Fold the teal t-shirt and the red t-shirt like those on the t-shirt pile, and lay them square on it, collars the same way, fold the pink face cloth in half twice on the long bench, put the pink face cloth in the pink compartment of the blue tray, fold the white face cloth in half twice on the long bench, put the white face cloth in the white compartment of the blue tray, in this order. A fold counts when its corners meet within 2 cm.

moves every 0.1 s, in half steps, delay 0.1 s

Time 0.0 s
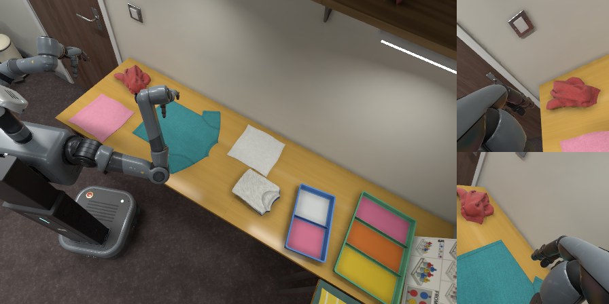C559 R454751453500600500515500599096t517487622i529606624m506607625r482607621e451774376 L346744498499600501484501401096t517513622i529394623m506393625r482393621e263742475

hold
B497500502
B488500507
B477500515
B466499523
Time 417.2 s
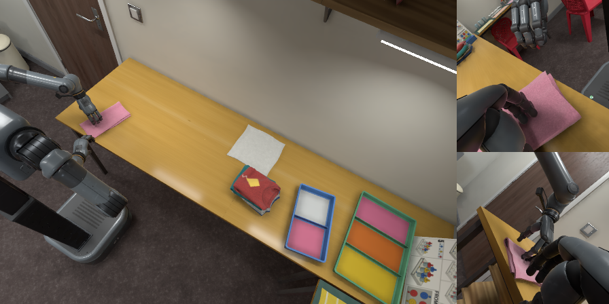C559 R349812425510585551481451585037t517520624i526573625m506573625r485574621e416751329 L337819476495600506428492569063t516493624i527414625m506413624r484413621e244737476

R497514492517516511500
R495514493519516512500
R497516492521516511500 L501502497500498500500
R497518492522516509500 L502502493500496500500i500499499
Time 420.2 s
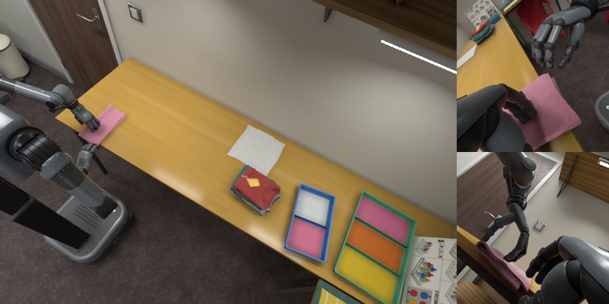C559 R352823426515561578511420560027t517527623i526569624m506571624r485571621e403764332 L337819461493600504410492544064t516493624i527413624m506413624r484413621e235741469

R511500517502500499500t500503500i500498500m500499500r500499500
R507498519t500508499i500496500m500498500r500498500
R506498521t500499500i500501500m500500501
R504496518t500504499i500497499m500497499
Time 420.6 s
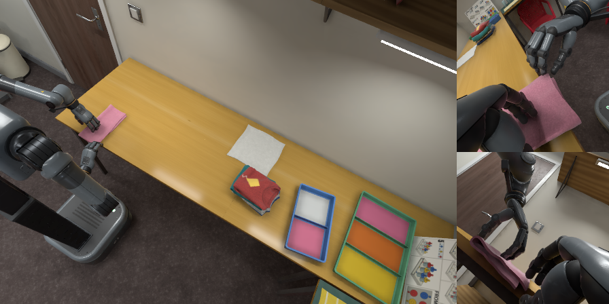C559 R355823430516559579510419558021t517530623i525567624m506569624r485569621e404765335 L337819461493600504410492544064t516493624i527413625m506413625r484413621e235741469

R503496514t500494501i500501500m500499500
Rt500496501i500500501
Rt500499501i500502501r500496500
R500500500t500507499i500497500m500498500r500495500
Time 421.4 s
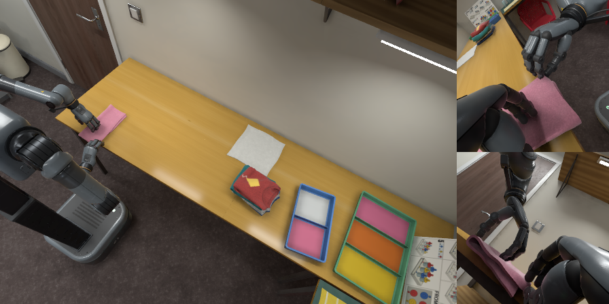C559 R356823433516559579510419558007t517540620i525561623m506564623r486563621e404765336 L337819461493600504410492544064t516493624i527413625m506413625r484413621e235741469

Rt503525489i499485495m500492497r500498500
Rt504526487i499484494m500491497r500498500 Lm500501500
Rt503519490i499487495m500493498r500497500
Ri499485494m500495499r500497500 Li500500501
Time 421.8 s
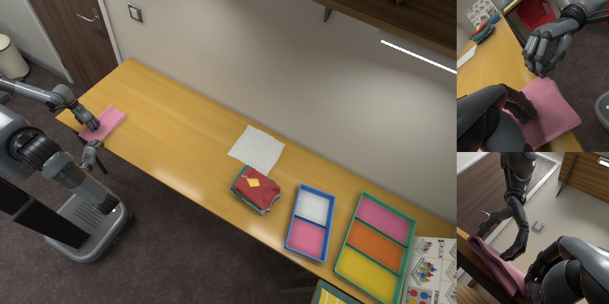C559 R356823433516559579510419558000t517550617i524557622m506558621r486561621e404765336 L337819461493600504410492544064t516493624i527413624m506413625r484413621e235741469

Rt504517491i499484494m500495499r500496500
Rt500486507i500504502m500503503r500499500
Rt500490507i500501502m500500503r500496500
Rt500492505i500499501m500498502r500496500
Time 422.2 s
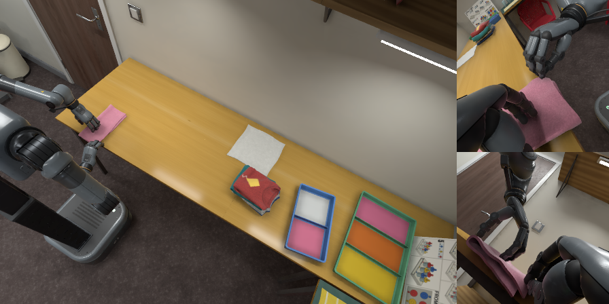C559 R356823433516559579510419558000t517549619i524557623m506557623r487557621e404765336 L337819461493600504410492544063t516493624i527413625m506413625r484413621e235741469

Rt500501501i500497500m500496500r500495500
Rt500505500i500495500m500494500r500495500
Rm500495500r500495500
Ri500495500m500495500r500495500 Lm500500499
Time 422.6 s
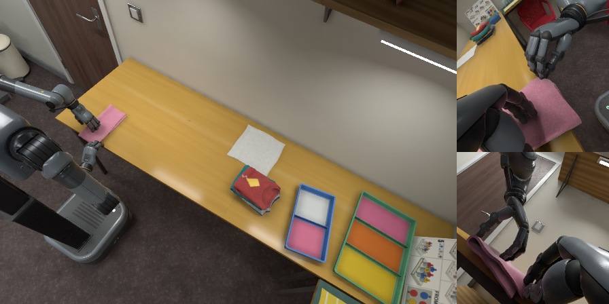C559 R356823433516559579510419558000t517543624i524556625m506554625r487552621e404765336 L337819461493600504410492544063t516493624i527413625m506413625r484413621e235741469

Ri499494499m500494499
Ri499493499m500498499
Rt501510497i500494498m500496498 Li500499499
Rm500496498
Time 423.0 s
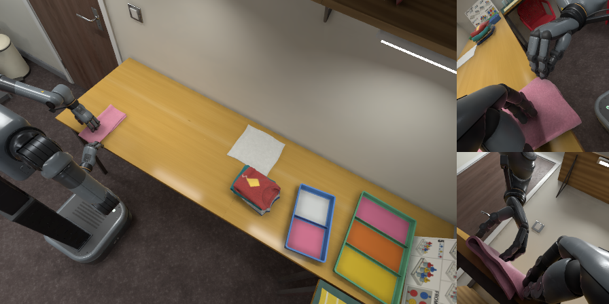C559 R356823433516559579510419558000t516542625i524553625m506551626r487547621e404765336 L337819461493600504410492544063t516493624i527413625m506413624r484413621e235741469

Lm500500501
hold
hold
R500502500501502502500t501505498i500498499m500498498r500502500
R500502500503506501500t501502499m500499498r500503500 Li500500501
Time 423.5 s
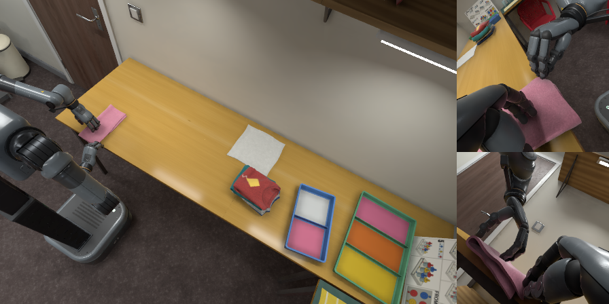C559 R356823433516559579510419558000t516543624i524553625m506552626r487547621e404765336 L337819461493600504410492544064t516493624i527413624m506413625r484413621e235741469

R500504500504510499500t501493500i500505500m500506500r499506500
R502504499504512499500t501498499i500499499m500501499r500504500
R501502497504512499500t500493500i500505500m500505500r499508500
R499502498502508499500t500490499i501511499m500509499r499508499
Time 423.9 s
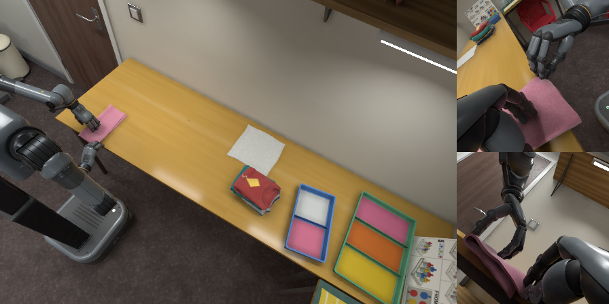C559 R356823432522557579514418555000t517540624i524555625m506555625r487553621e401767336 L337819461493600504410492544064t516493624i527413625m506413625r484413621e235741469

Rt500485500i502518499m500513500r499512500
R500500500500502500500t500488500i501513500m500512500r499510500
R501498502i501506500r499510501
R499498504i500500501
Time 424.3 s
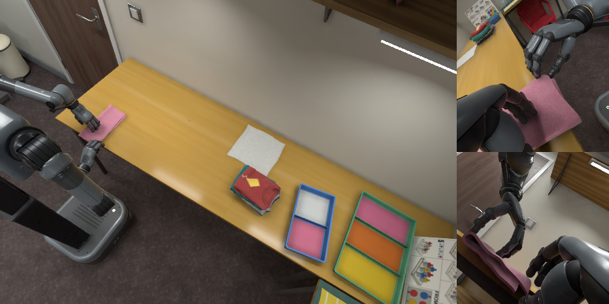C559 R356824432524556579516417554027t517526624i526571624m506568625r486566621e399768335 L337819461493600504410492544064t516493624i527413625m506413625r484413621e235741469

R498496507
R497494510t500499500r500501500
R495492510
R495494510
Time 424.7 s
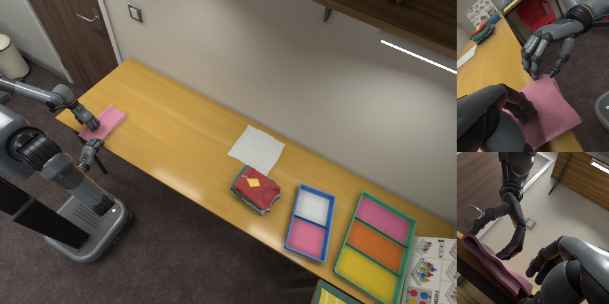C559 R355822434524556579516417554030t517524624i526570625m506570625r485570621e398768336 L337819461493600504410492544064t516493624i527413625m506413625r484413621e235741469

R497496510
R498496507 Li500500499
hold
hold
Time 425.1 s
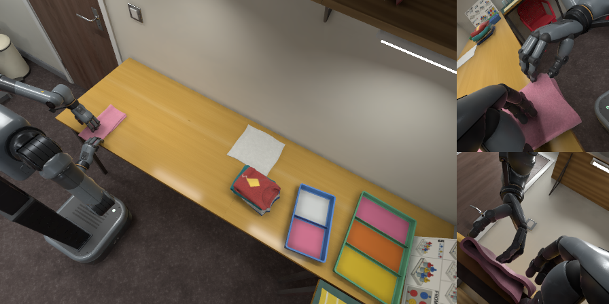C559 R355822436524556579516417554030t517524624i526570625m506570625r485570621e398769336 L337819461493600504410492544064t516493624i527413624m506413625r484413621e235741469

hold
R500498500
R500496500 Li500501501
R503494501
R503492503
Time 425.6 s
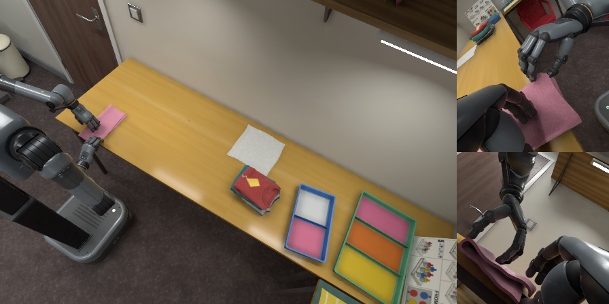C559 R355821436524556579516417554030t517524624i526570625m506570625r485570621e398769336 L337819461493600504410492544064t516493624i527413625m506413625r484413621e235741469

R503488503
R501488502
R501492502
R501492502
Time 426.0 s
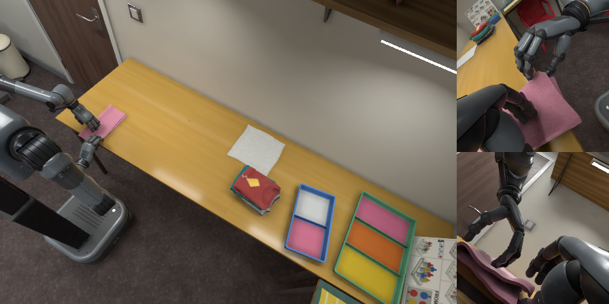C559 R355819436524556579516417554030t517524624i526570625m506570625r485570621e399768336 L337819461493600504410492544063t516493624i527414625m506413625r484413621e235741469

R499492504 Lm500499500
R498492505
R496494506
R495496504t500501500i500499500r500498500 Li500500499
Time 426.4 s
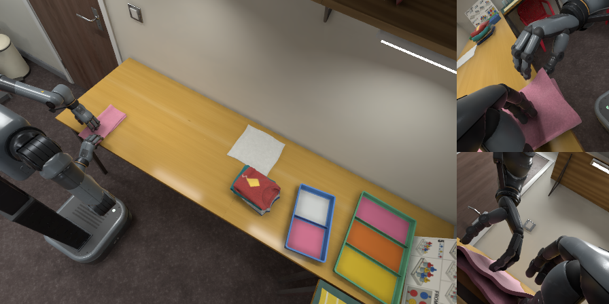C559 R355817437524556579516417554030t517524624i526570625m506570625r485570621e399768336 L337819461493600504410492544063t516493624i527414625m506413625r484413621e235741469

R496498499t501505499i500497499m500499499r501494500
R499502496t500503500i500497500m500498500r500498500
R499504496t500504500i500496500m500496500r500497500
R499506496t500503500i500496500r500496500 Li500500501
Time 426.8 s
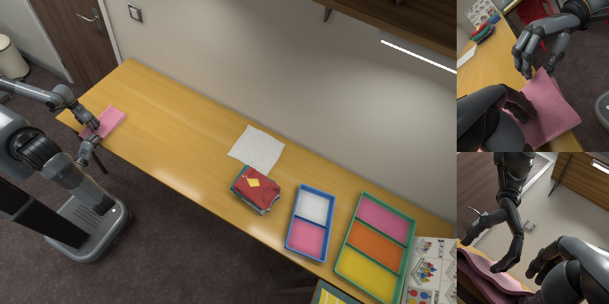C559 R355817437524556579516417554025t517527623i525568625m506569624r486567621e399768336 L337819461493600504410492544064t516493624i527413624m506413625r484413621e235741469

R499508496t500504500i500495500m500495500r500495500
R499508496t500504500i500495500m500495500r500494500
R499506496i500495500m500495500r500494500
R499506496t500504500i500495500m500495500r501494500 Li500499500
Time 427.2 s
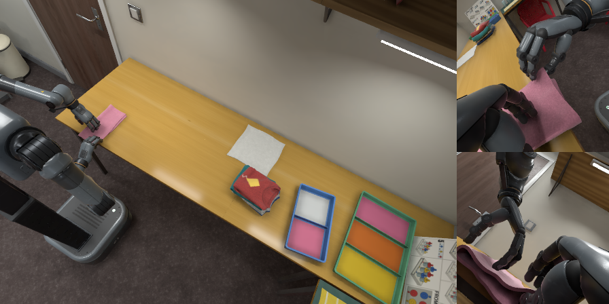C559 R354819436524556579516417554014t517531623i525562625m506563624r486561621e399768336 L337819461493600504410492544064t516493624i527413625m506413625r484413621e235741469

R499504496t500504500i500495500m500495500r501494500
R501502497t500504500i499495500m500495500r501494500
Rt500504500i499494500m500495500r501494500
Rt500504500i499494500m500495500r501494500 Lm500501500
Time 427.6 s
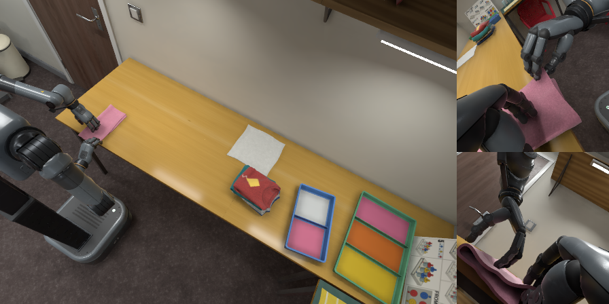C559 R354819436524556579516417554004t517536623i524556625m506557625r487553621e398769336 L337819461493600504410492544064t516493624i527413625m506413625r484413621e235741469

Rt500504500i499494499m500495500
Rt500506500i499493498m500495500r500497499
Ri500496499m500494500
Rt501512496i499491497m500497498
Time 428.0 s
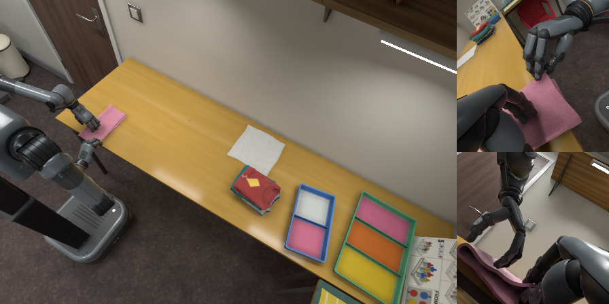C559 R354819436524556579516417554000t516536625i524554626m506552625r487548621e398769336 L337819461493600504410492544064t516493624i527413625m506413625r484413621e235741469

Rt503527489i498481493m500492496 Lm500499500
Rt506540480i498474488m500488493
Rt507542478i498472486m500487493 Li500500499
Rt507541478
Lm500501500
Lm500501500
hold
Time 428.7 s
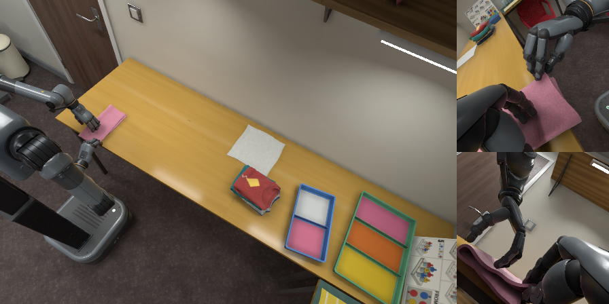C559 R354819436524556579516417554000t515538624i524553626m506550625r487547621e398769336 L337819461493600504410492544064t516493624i527413625m506413624r484413621e235741469

Li500500501
Lm500499500
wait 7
Lm500500501
hold
hold
hold
Lm500500499
hold
Li500500499
hold
hold
hold
L498492501
L497484503i500500501
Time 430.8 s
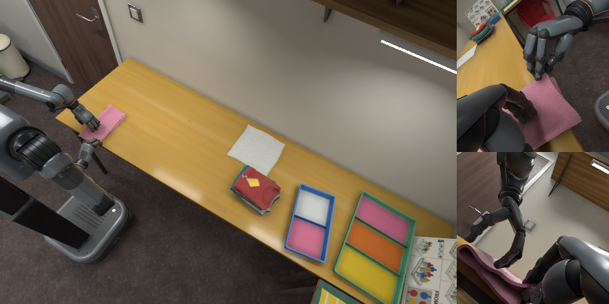C559 R354819436524556579516417554000t515538624i524552626m506550625r487547621e398769336 L337819461493600504410492544064t516493624i527413624m506413624r484413621e235741469

L495474504
L492468503500498500500i500501500
R500498500 L488466509500496500500i500501500
R500496500 L484468514500494500500t500499500i500502500m500502500r500501500
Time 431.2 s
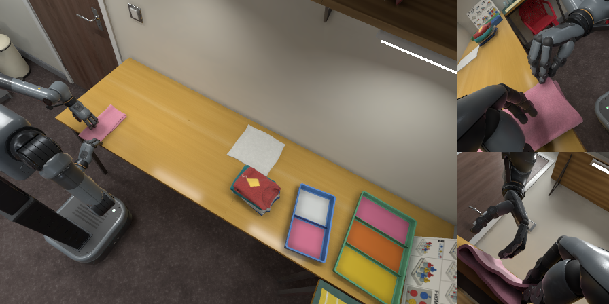C559 R354819436524556579516417554000t515538624i524552626m506550625r487547621e398769336 L335813462493600504410492543063t516493624i527414625m506413624r484413621e233738470

R498488501 L478466527499490498500t501496500i500502500m500501500
R496482501 L475466537499486496500t500498500i500502500m500502500r500502500
R494472502 L471466543499482496500t500494500i500503500m500502500r500502500
R491464505 L467466544498480494500t501487499i499508500m500505500r500504500
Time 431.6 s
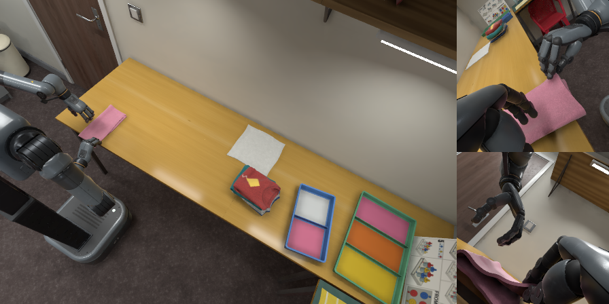C559 R354816436524556579516417554000t515539624i524552626m506550625r487547621e399768335 L331806469495600503406494535059t517491624i527416625m506415624r484415621e227732469

R490460508 L466468547498478494500t500499500i500501500m500500501
R491462510 L465470545498478494500t500493500i500505500m500504500r500503500
R489464510 L468474541499482496500t500504500i500499500m500502500
R488464513 L473478537499484496500t500502500m500503500r500502500
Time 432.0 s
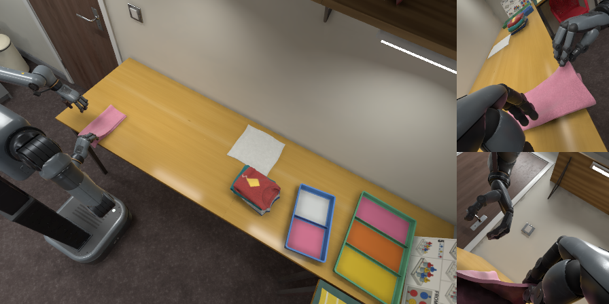C559 R352808438524556579516417554000t515539624i524552626m506550625r487547621e400767334 L323799478499600501402499520047t517483623i526421625m506418625r484418621e219722466

R485464516 L481484528499488498500i500499500
R483468519 L485490518499492498500
R480472522 L493496509
R479474523 L497500503500498500500
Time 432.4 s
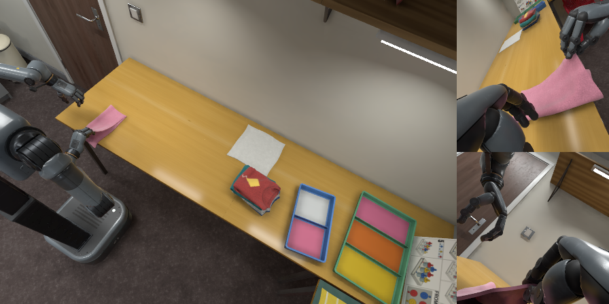C559 R348801441524556579516417554000t515539624i524552626m506550625r487547621e398768335 L320796484501600501401501512050t517486623i527420625m506420625r484420621e216716464

R476480522e488514519 L500500500
R473484520
R472484521
R472484523
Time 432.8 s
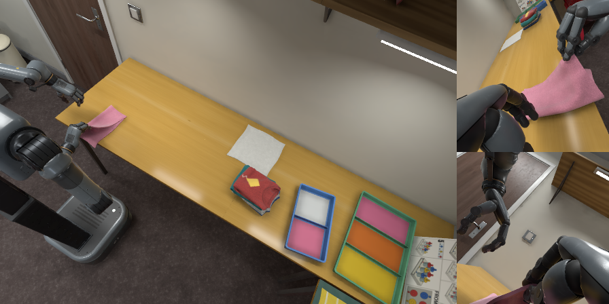C559 R343797446524556579516417554000t515539624i524552625m506550625r487547621e395771338 L320796484501600501401501512050t517486623i527420625m506420625r484420621e216716464

R473486525
R476488522
R483490517
R489494510
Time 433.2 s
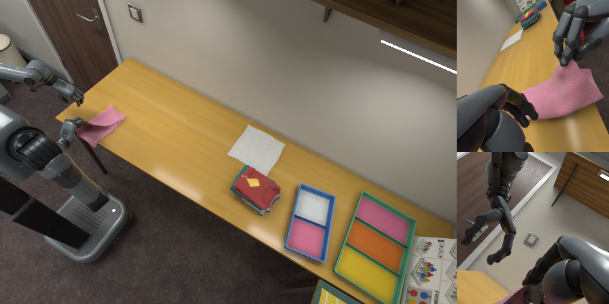C559 R337794451524556579516417554000t515539624i524552625m506550625r487547621e390775342 L320796484501600501401501512050t517486623i527420625m506420625r484420621e216716464

R497498503
R503504497
R509506490
R514508486
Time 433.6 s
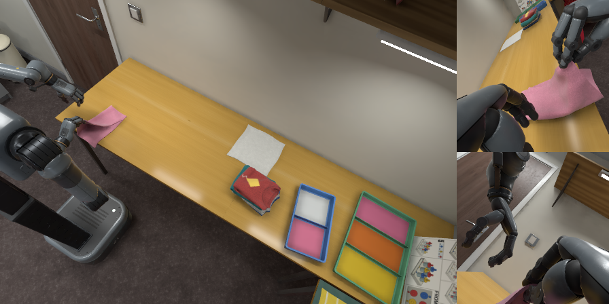C559 R337794451524556579516417554000t515539624i524552625m506550625r487547621e389775343 L320796484501600501401501512050t517486623i527420625m506420625r484420621e216716464

R517512483
R519514482
R518514480
R517512481
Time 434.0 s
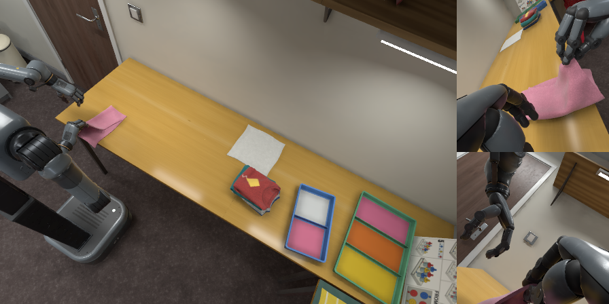C559 R341797448524556579516417554000t515539624i524552625m506550625r487547621e392773340 L320796484501600501401501512050t517486623i527420625m506420625r484420621e216716464

R515516482
R515520482
R516526479
R516530479
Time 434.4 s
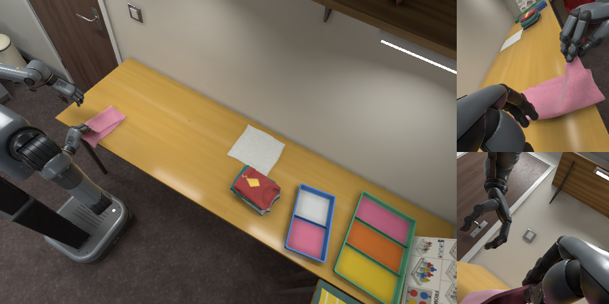C559 R344800444524556579516417554000t515539624i524552625m506550625r487547621e395771338 L320796484501600501401501512050t517486623i527420625m506420625r484420621e216716464

R516530479
R512526481
R510522486
R507514491
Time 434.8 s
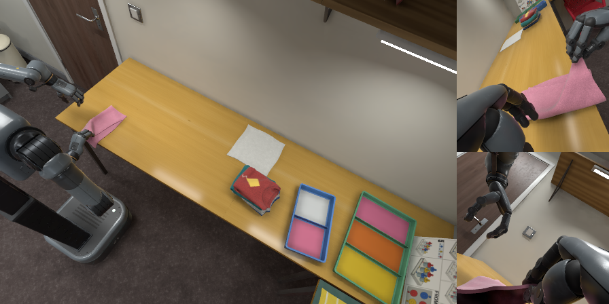C559 R347806439524556579516417554000t515539624i524552625m506550625r487547621e397770336 L320796484501600501401501512050t517486623i527420625m506420625r484420621e216716464

R505506496
hold
hold
R500500500
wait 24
R504504499 L508500504500502500500
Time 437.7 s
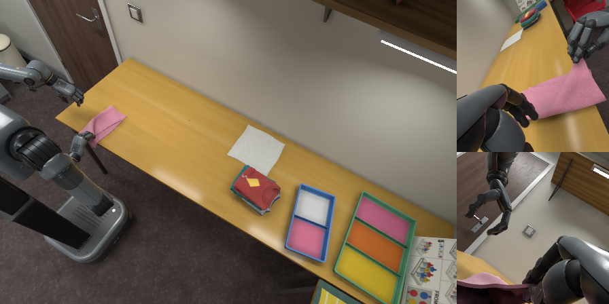C559 R348808439524556579516417554000t515539624i524552625m506550625r487547621e397769335 L320796484501600501401501512050t517486623i527420625m506420625r484420621e216716464

R505510496 L515502507500504500500i500501500
R508518493 L528504513500508500500
R508522493 L541506519500510500500t500499500r500501500e536526527
R508524493 L551506524500512500500m500501500
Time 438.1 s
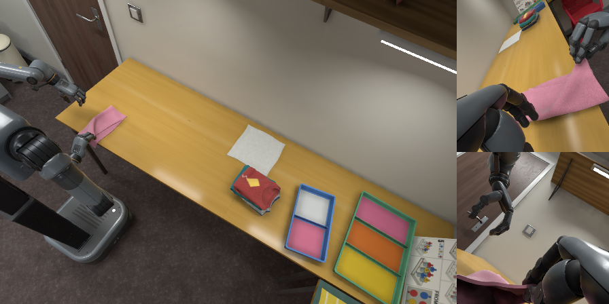C559 R349810438524556579516417554000t515539624i524552625m506550625r487547621e398769335 L323796485501600501401501515049t517486623i527421625m506420625r484420621e218719466

R507524495 L557504528500514500500
R503520497 L563502528500516500500t500495500i500503500m500502500
R502518499 L566502529500516500500t500498500i500502500r500501499
R502516499 L563502528502516499500t500495500i500503500m500502500
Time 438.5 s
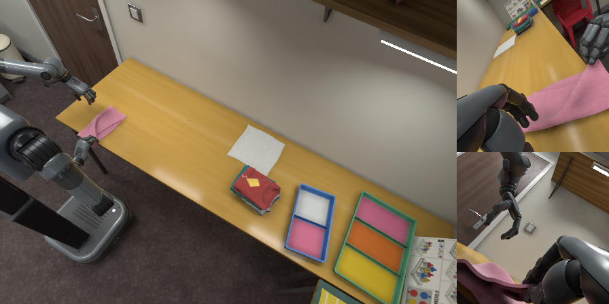C559 R350815437524556579516417554000t515539624i524552625m506550625r487547621e397769336 L335798491501600500403501525047t517485623i526421625m506421625r485421621e230726473

R503514501 L559502527502516499500t500501500i500501500m500501500r500501500
R502514499 L549502524500514500500t500501500r500501500
R502512499 L542502521500512500500i500499500
R499508498 L529502515502508499500
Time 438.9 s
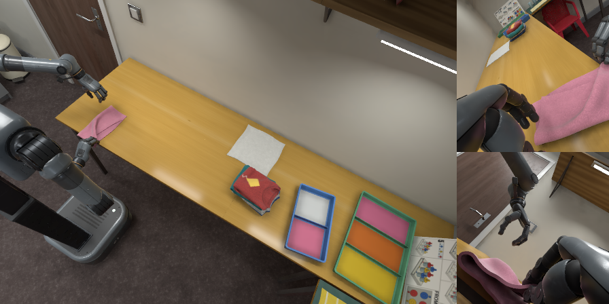C559 R351818437524556579516417554000t515539624i524552625m506550625r487547621e397770337 L347798497500600500407500536043t517483624i526424625m506423625r485422621e244732479

R500506500 L518500508502504499500
L508500504
hold
hold
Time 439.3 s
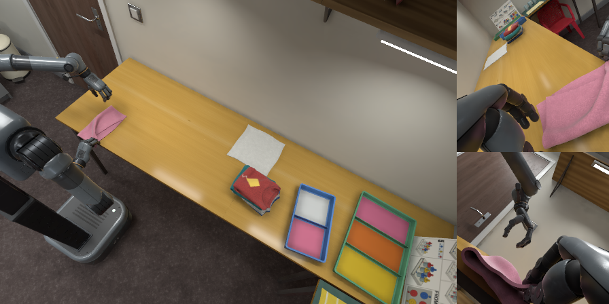C559 R351819437524556579516417554000t515539624i524552625m506550625r487547621e396770337 L352798499501600501408500540044t517484623i526423625m506423625r485423621e249733480

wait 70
R501500502t508539479i498474487m500489493
R503498503t506530486i498481491m500492495r500502500
R504494505t503510496i500499499m500503499r499509501
R504492505t502502500i500500499m500503500r499506500
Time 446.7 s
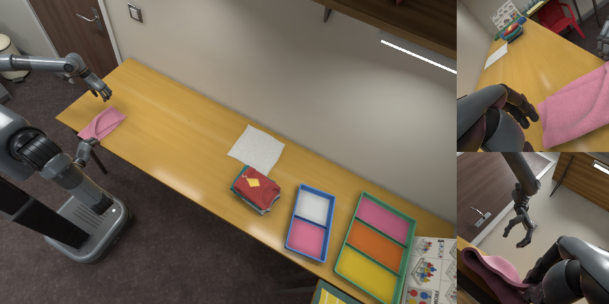C559 R351819437524556579516417554000t515539624i524553626m506550625r487548621e396770337 L352798499501600501408500540044t517484623i526423625m506423625r485423621e249733480

R504492505t502495500i501507499m500508500r499508500
R503492503t502498500i500502499m500503500r500502500
R498494494t502493499i501507498m500508499r499507500
R493496488t501498500i500502500m500502500r500503500
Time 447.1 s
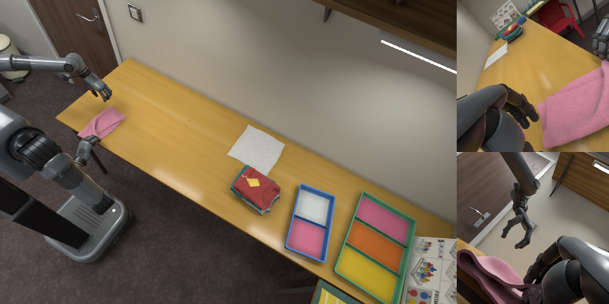C559 R352818438524556579516417554005t516537624i524558625m506557625r487556621e397770337 L352798499501600501408500540044t517484623i526423625m506423625r485423621e249733480

R491496480t500493500i501506500m500506500r499507500
R489494476t499496500i500503500m500503500r500504500
R488494479t500493500i501506500m500506500r499507500
R488498485t500498500i500502500m500502500r500502500
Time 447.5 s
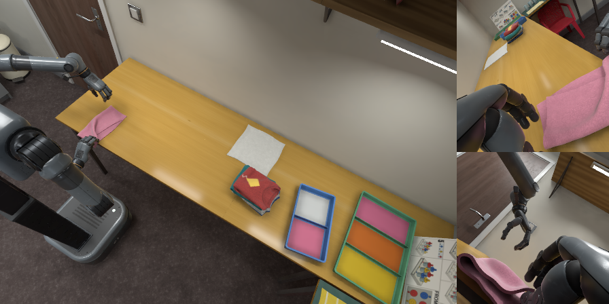C559 R350817434524556579515417554016t517531624i525563624m506563624r486563621e397769335 L352798499501600501408500540044t517484623i526423625m506423625r485423621e249733480

R488502496t500496500i500504500m500504500r500504500
R487508505498502501500
R483512511496504501500t500496500i500504500m500504500r500504500 L503500497
R479516512496506501500 L508502493499500498500
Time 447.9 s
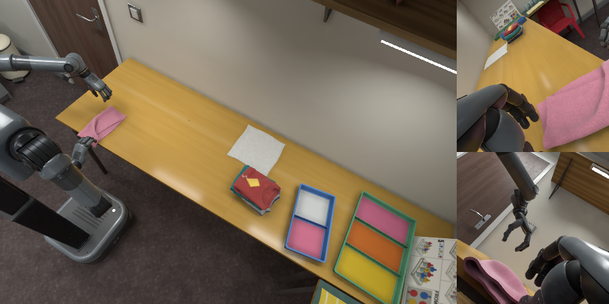C559 R347817433525557579516418554024t517526623i525567624m506567624r486567621e395770334 L352798499501600501408500540044t517484623i526423625m506423625r485423621e249733480

R477518513496506501500t500497500i500503500m500503500r500503500 L515506488499500496500
R477520513494506502500t500497500r500503500 L520510486499500496500
R477518513494506502500t500497500i500503500m500502500 L525512482499500496500
R479516512496508501500m500502500r500502500 L530514478496500495500
